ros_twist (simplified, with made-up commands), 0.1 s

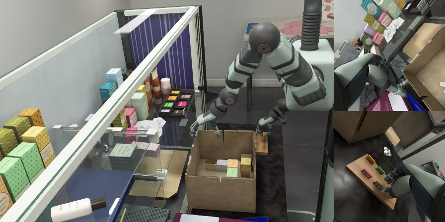R 207 -268 67, -1 -1 -100, 100 0 -1, 17, tips 13 25 104, 17 54 105, 4 54 106, -10 55 102. L 436 224 368, 1 1 -100, -100 -1 -1, 81, tips 13 10 103, 18 -89 104, 3 -89 105, -11 -90 102. Base. Camera 221 1354 1093, 27 -84 -46, -96 -25 -11

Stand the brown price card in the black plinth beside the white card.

right_twist: {linear: {x: 0.006, y: 0.005, z: -0.005}, angular: {x: 0.00, y: 0.00, z: 0.00}}
right_gripper: {position: 0.017}
right_thumb: {thumb_x: 0.000, thumb_y: 0.000, thumb_z: 0.000}
right_index: {index_x: 0.000, index_y: 0.000, index_z: 0.000}
right_middle: {middle_x: 0.000, middle_y: 0.000, middle_z: 0.000}
right_ring: {ring_x: 0.000, ring_y: 0.000, ring_z: 0.000}
left_twist: {linear: {x: 0.000, y: 0.000, z: 0.000}, angular: {x: 0.00, y: 0.00, z: 0.00}}
left_gripper: {position: 0.081}
left_thumb: {thumb_x: 0.000, thumb_y: 0.000, thumb_z: 0.000}
left_index: {index_x: 0.000, index_y: 0.000, index_z: 0.000}
left_middle: {middle_x: 0.000, middle_y: 0.000, middle_z: 0.000}
left_ring: {ring_x: 0.000, ring_y: 0.000, ring_z: 0.000}
cmd_vel: {linear: {x: 0.000, y: 0.000}, angular: {z: 0.00}}
